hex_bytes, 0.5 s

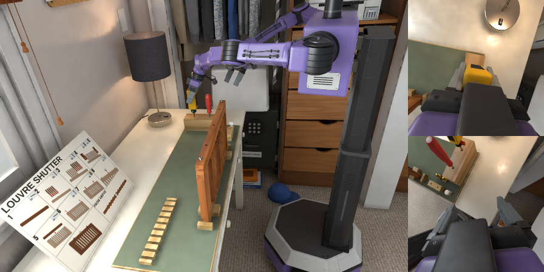R 108 544 1509, -50 81 -32, -43 10 90, 94. L -118 565 1358, -38 92 7, 19 0 98, 46. Base. Camera 746, -4 50 86, 100 9 0

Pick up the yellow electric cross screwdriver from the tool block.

8008008008008008000008A47F767F8008008009D9800800800
